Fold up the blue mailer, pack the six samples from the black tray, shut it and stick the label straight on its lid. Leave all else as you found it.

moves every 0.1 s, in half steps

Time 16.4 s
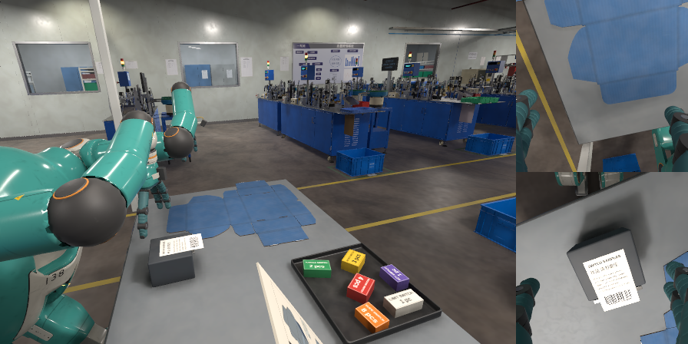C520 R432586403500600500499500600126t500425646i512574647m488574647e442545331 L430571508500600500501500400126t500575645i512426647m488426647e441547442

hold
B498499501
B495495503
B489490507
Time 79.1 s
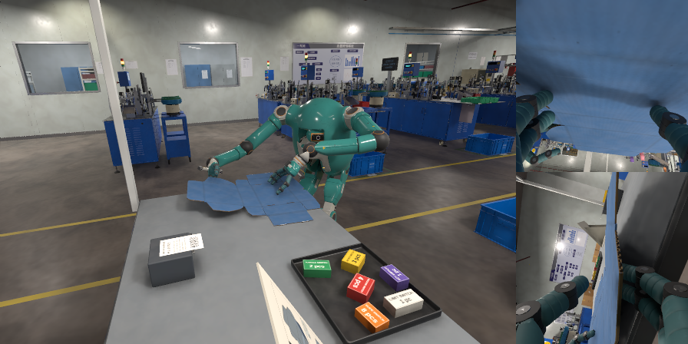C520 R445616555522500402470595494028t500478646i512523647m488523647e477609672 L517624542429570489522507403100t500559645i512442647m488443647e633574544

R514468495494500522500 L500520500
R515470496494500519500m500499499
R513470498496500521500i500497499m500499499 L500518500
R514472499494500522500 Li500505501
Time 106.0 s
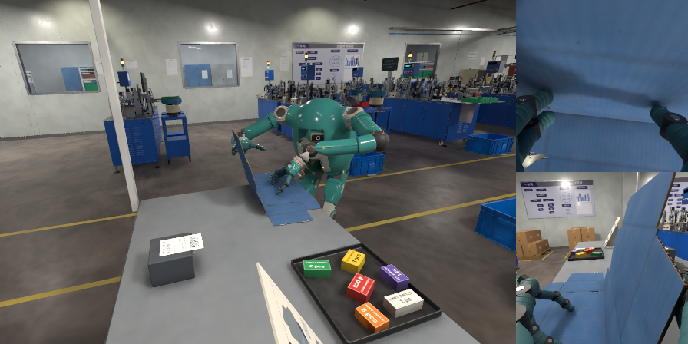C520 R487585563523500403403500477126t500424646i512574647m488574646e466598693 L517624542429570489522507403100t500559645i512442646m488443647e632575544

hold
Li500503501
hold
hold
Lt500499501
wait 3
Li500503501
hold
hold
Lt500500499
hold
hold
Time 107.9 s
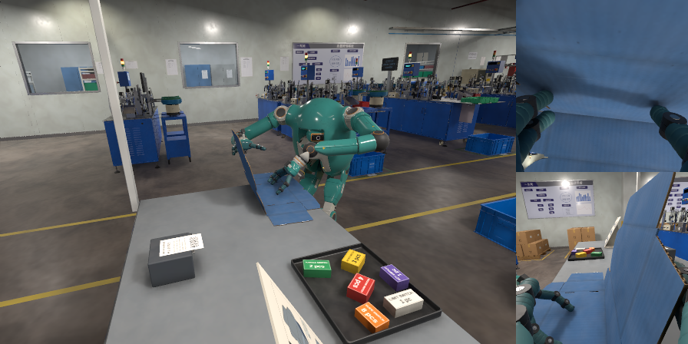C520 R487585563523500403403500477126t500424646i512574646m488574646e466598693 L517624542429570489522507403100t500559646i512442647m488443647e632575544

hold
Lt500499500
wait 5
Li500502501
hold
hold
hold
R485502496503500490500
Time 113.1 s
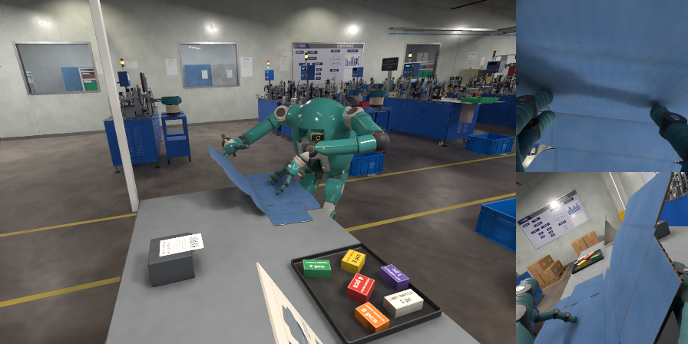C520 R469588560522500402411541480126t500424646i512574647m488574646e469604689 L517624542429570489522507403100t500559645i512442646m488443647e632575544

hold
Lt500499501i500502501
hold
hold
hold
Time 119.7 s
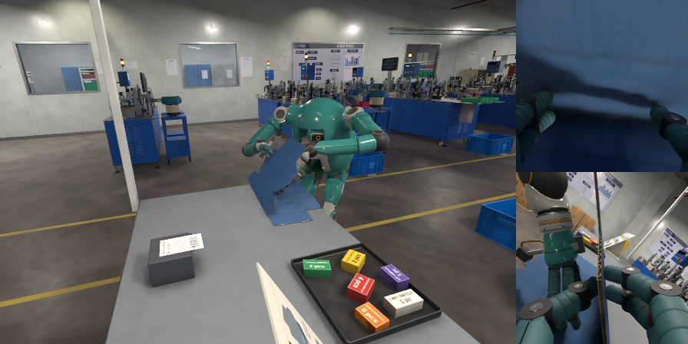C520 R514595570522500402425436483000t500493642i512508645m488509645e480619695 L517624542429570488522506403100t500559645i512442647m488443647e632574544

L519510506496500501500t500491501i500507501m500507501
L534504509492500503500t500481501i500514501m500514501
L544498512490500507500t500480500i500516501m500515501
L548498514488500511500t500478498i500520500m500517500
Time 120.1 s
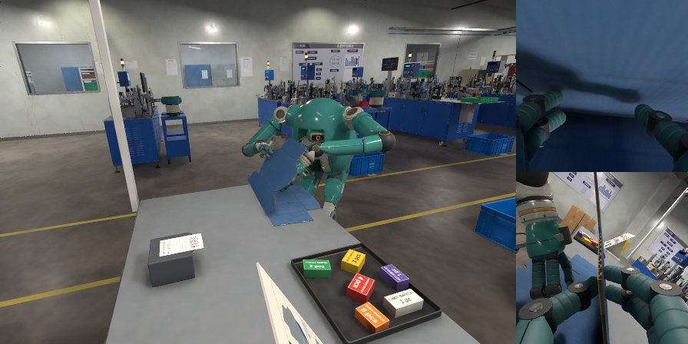C520 R515595570522500403425436483000t500493642i512508645m488509646e480619695 L524623544426565485522503403068t500540646i512454648m488456648e640575545

Rt500509496i500492497m500490496 L548500514490502513500t500484498i500516499m500514499
L549502516491502514500t500486497i500515498m500514498
L551504515493500518500t500488496i500513497m500513497
L554502515496500518500t500495498i500506498m500506498
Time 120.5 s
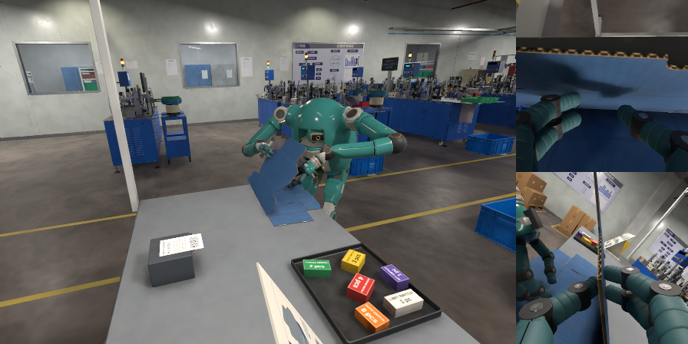C520 R515595570522500403425436483000t500493643i512508645m488509646e480619695 L535623547419555482522500402033t500523642i512472645m488473645e654578548

L555500517497500520500t500503501i500501500m500501500
L554500519496500521500t500510504i500496502m500496502
L552502519496500521500t500503503i500501502m500501502
L548504517496500518500t500499501i500501501m500501501
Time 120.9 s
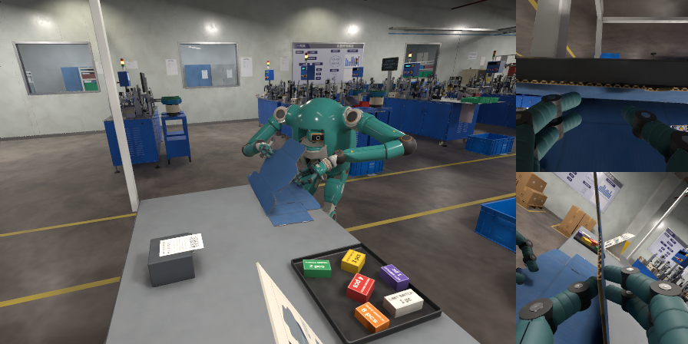C520 R515595570522500403425436483000t500493643i512508645m488509646e480619695 L546622551412542480522500402040t500528645i512471647m488472647e669583555

L543504518496500518500t500489498i500507499m500507499
L538502517496500521500t500495500i500505500m500505500
L532504516496500521500t500496500i500509500m500509500
L525510514496500521500t500498501i500509500m500504500
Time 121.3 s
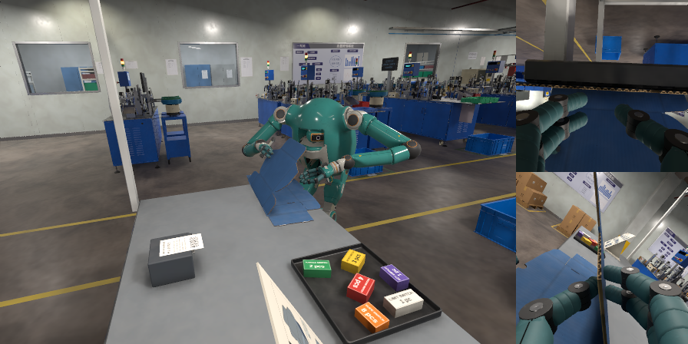C520 R515595570522500403425436483000t500493643i512508645m488509646e480619695 L554623555406529479522500402026t500522645i512479647m488479647e681591565

L520520513496500521500t500493501m500508500
L514538512495500524500t500496500i500505500m500505500
L510552513495500524500t500495500i500504500
L502556509494498522500t500495500i500504500m500505500
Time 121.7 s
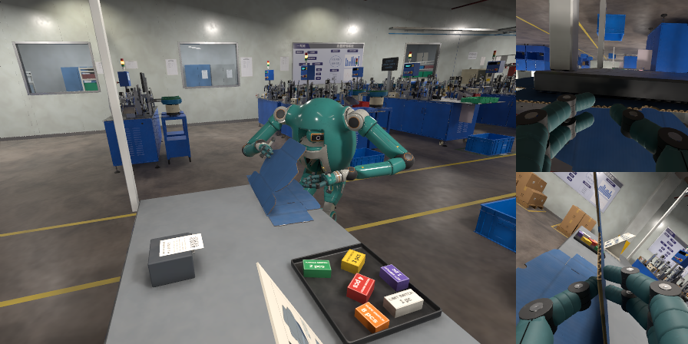C520 R515595570522500403425436483000t500493643i512508645m488509646e480619695 L557631558403512479521500402014t500516645i512485646m488484647e686610582

L492552506494498519500i500504500m500505500
L478540504496500515500t500496500i500504500m500505500
L467524499498500511500t500495498i500504499m500504499
L466508498t500489495i500508497m500508497
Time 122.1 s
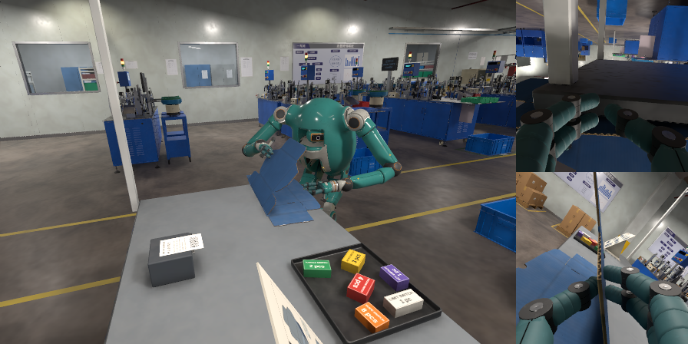C520 R515595570522500402425436483000t500493643i512508645m488508646e480619694 L551638558402501478522500402003t500510645i512490646m488490646e679625596

L473502498t500498499i500501499m500502499
L486500498t500496499i500503499m500504499
L496502498t500506503i500497502m500497502
hold
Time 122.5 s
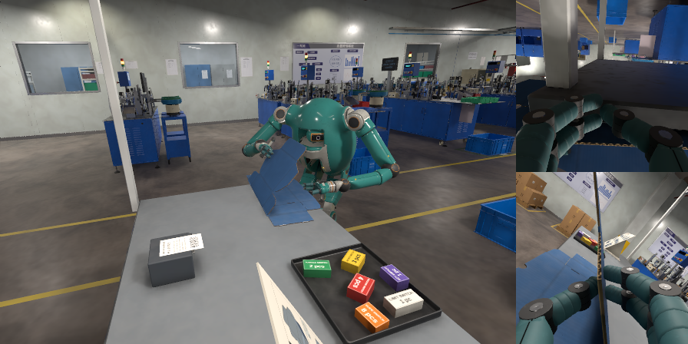C520 R515595570522500402425436483000t500493643i512508645m488509646e480619695 L549638558402501478522500402000t500508644i512492646m488492646e676627595

hold
hold
R503504500500500503500
R506508501499500506500t500510495i500493497
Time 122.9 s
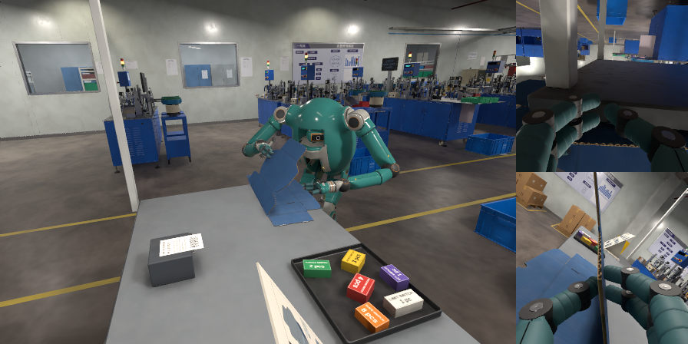C520 R515595570522500402426435483000t500493643i512508645m488508646e480619695 L549638558402501478522500402004t500511645i512490646m488490647e676627595

R507510502499500506500
R507510502499500506500
R507510502499500508500
R507510502499500508500
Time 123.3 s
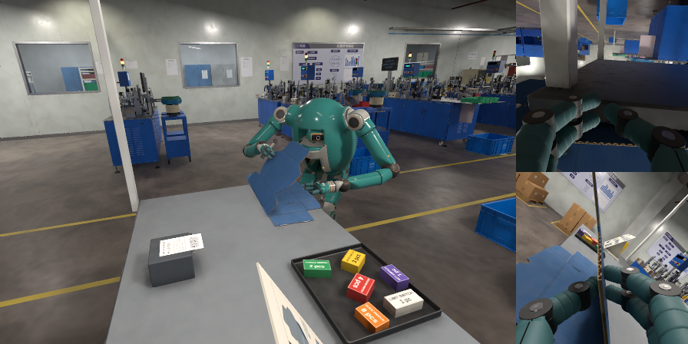C520 R516597571522500402430431484000t500493643i512508645m488509646e481620695 L549638558402501478522500402004t500511645i512490646m488490647e676627595

R507510502499500506500
R507510502499500506500
R507510502498500507500
R508508501498500507500
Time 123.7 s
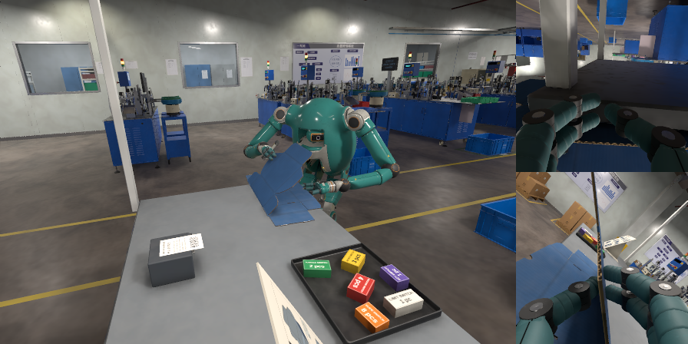C520 R518599571522500402433427485000t500493643i512508645m488509646e483621696 L549638558402501478522500402004t500511645i512490646m488490647e676627595

R510508503500500507500
R510510503500500507500
R507510502498500507500
R507510502498500507500
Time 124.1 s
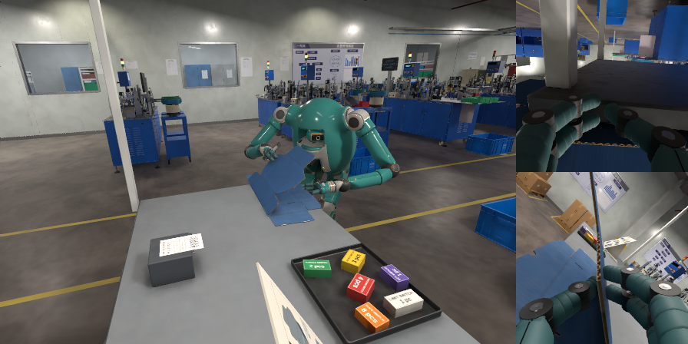C520 R520601572522500402437423486000t500493643i512508645m488509646e484623696 L549638558402501478522500402004t500511645i512490646m488490647e676627595

R507510502498500507500
R507510502500500507500
R508510501500500507500
R508510501498500507500
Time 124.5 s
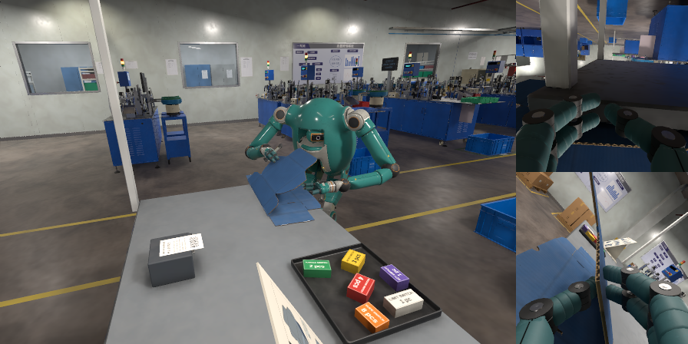C520 R521603572522500402442420487000t500493643i512508645m488509646e485623697 L549638558402502478522500402004t500511645i512490646m488490647e676627595

R506512501498500507500
R506512501500500507500
R506510501500500507500
R506510501499500506500
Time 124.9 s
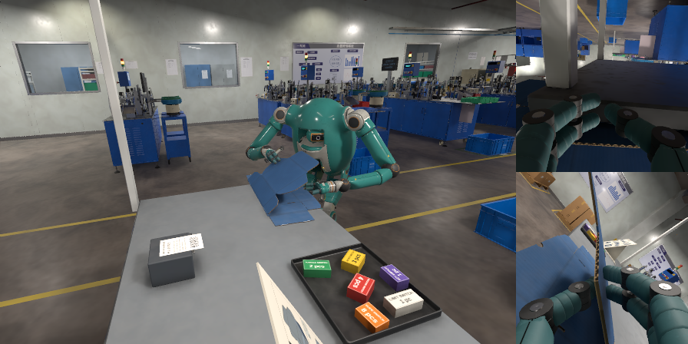C520 R523605572521500402446417488000t500493643i512508645m488509646e486624697 L549638558402502478522500402004t500511645i512490646m488490647e676627595

R506512501499498506500
R507512502498498507500
R507512502499500508500
R508512501500500507500
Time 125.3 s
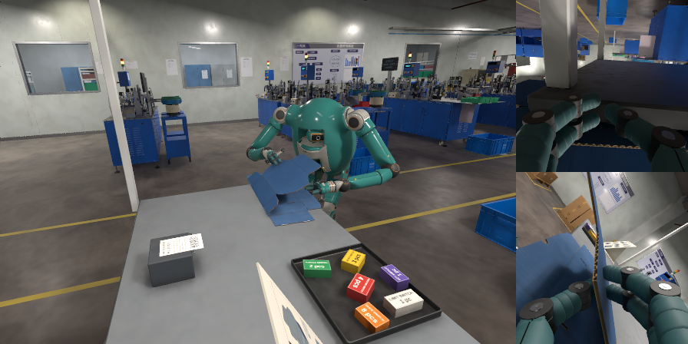C520 R524607573522500402451414489000t500493643i512508645m488510646e487625698 L549638558402501478522500402004t500511645i512490646m488490647e676627595

R507512500499500506500i500494498m500488495
R506512501499500506500
R506514501500500507500
R506514501499500508500
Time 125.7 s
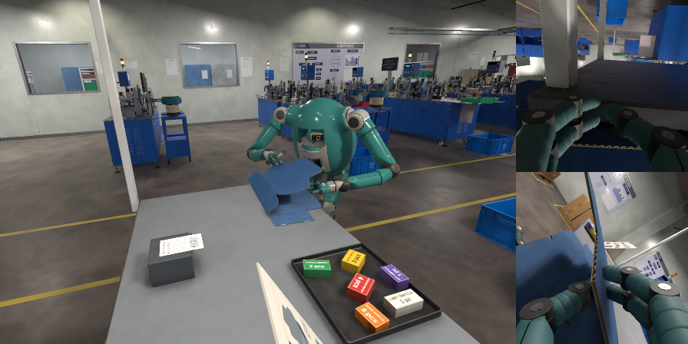C520 R525609573522500402456411490000t500493643i512508645m488510646e488626698 L549638558402501478522500402004t500511645i512490646m488490647e676627595

R506512501498500507500
R506512501499500506500
R506512501500500507500
R506514501500500507500
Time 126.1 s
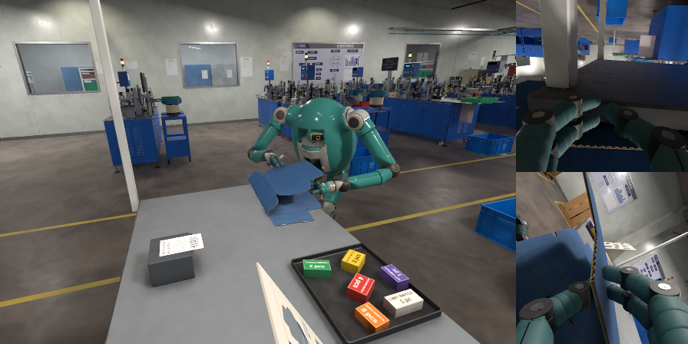C520 R526611573521500402461408491000t500493643i512508645m488510646e489627699 L549638558402501478522500402004t500511645i512490646m488490647e676627595

R506514501499498506500
R504514502499498506500
R504512502499500506500i500495498m500486494
R504512502499500506500
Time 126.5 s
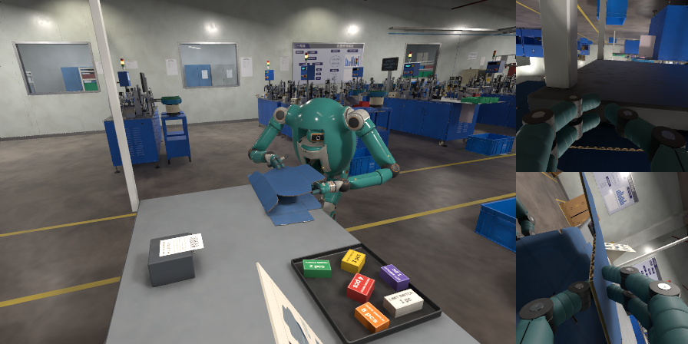C520 R527613573522500402465407492000t500493643i512507645m488511646e490628700 L549638558402501478522500402004t500511645i512490646m488490647e676627595

R503508500
hold
hold
hold
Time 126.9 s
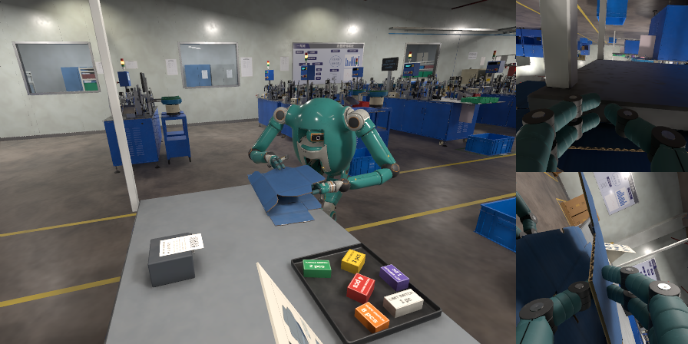C520 R527614573522500402466406493000t500493643i512507645m488511646e490628700 L549638558402501478522500402004t500511645i512490646m488490647e676627595

hold
hold
hold
hold
hold
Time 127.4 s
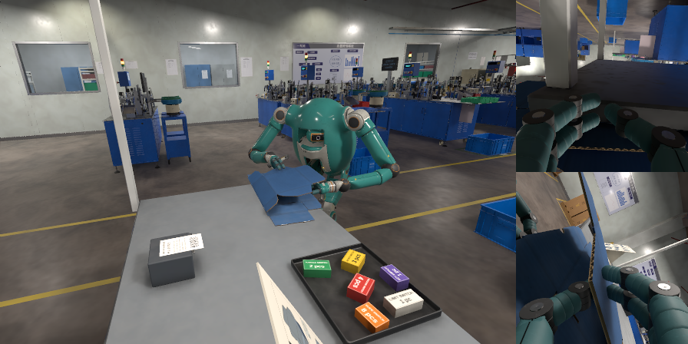C520 R527614573522500402466406493000t500493643i512507645m488511646e490628700 L549638558402501478522500402004t500511645i512490646m488490647e676627595

hold
hold
hold
hold
hold
hold
hold
hold
hold
hold
hold
Ri500496499m500485493
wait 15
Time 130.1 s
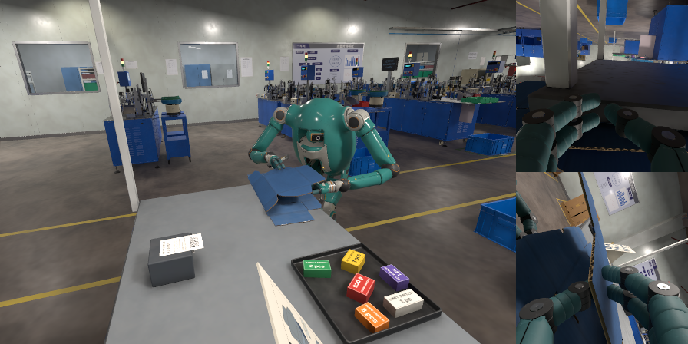C520 R527614573522500402466406493000t500493643i512507646m488511646e490628700 L549638558402501478522500402004t500511645i512490646m488490647e676627595

hold
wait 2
R493488498503500490500
R488476497504500482500
R484470495506500478500
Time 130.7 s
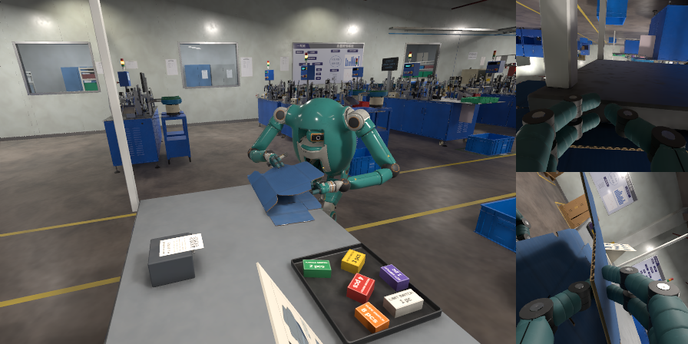C520 R526611573522500403459409491000t500493643i512507646m488510646e489627699 L549638558402501478522500402004t500511645i512490646m488490647e676627595

R481470494506500478500t500509496i500497499m500487494
R481470494504500479500t500507497i500499499m500488495
R481472494504502479500t500505498i500499500m500492497
R482472496506502478500t500502499i500499500m500497499
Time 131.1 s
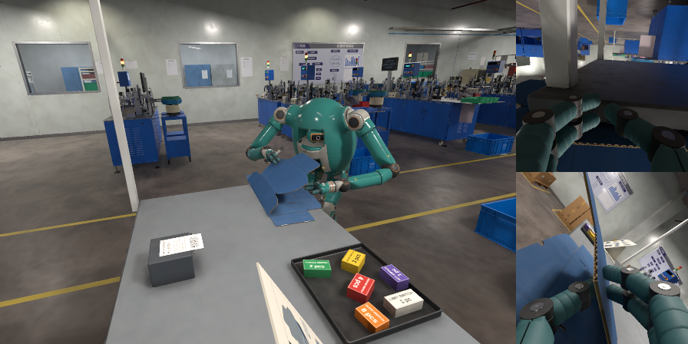C520 R522604572522500402445417488000t500493643i512508646m488510646e486625697 L549638558402501478522500402004t500511645i512490646m488490647e676627595

R482472496506500478500t500499500i500501500m500501500
R479474496504500479500t500498500i500501500m500502500
R478474494504500479500t500500499i500499500m500500499
R478476494504500479500t500499500i500501500m500501500
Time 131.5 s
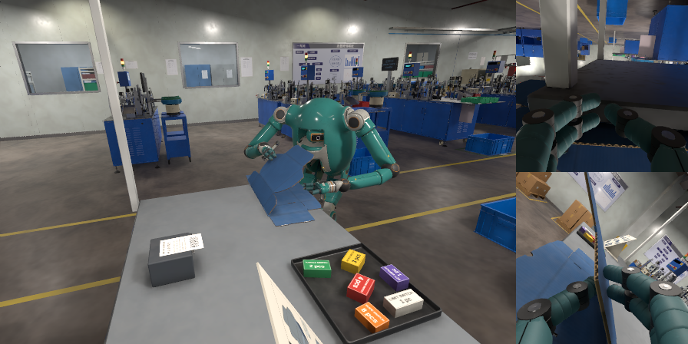C520 R518598571522500402433428485002t500491643i512509646m488512646e483622696 L549638558402501478522500402004t500511645i512490646m488490647e676627595

R478476494504500479500t500497500i500503500m500503500
R476478495504500479500t500485502i500515500m500511501e482482496
R475478494504500479500t500493502i500507500m500504500e482480496
R475480494504500479500t500487502i500512500m500510500e485482496
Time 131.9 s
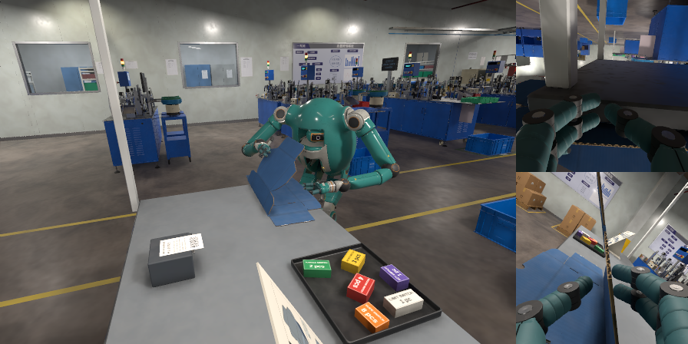C520 R512594569522500402422440482020t500482645i512518646m488519647e480618694 L549638558402501478522500402004t500511645i512490646m488490647e676627595

R474480495504500479500t500495501i500504500m500504500e486484498
R474482495504500479500t500487500i500512500m500512500e486486498
R472484493504500479500t500496500i500504500m500503500e486484498
R471484494504500479500t500490500i500510500m500510500e484484499
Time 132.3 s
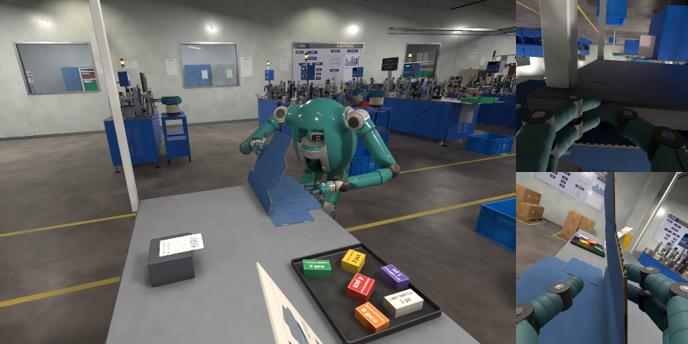C520 R507590568522500402414453480038t500472645i512527646m488527647e477615694 L549638558402501478522500402004t500511645i512490646m488490647e676627595

R471484494504500479500t500496500i500504500m500504500e484482499
R471488494504500479500t500489500i500511500m500512500e486482501
R470488493504502479500t500496500i500503500m500504500e486480501
R468490494504502479500t500490500i500510500m500510500e486480501
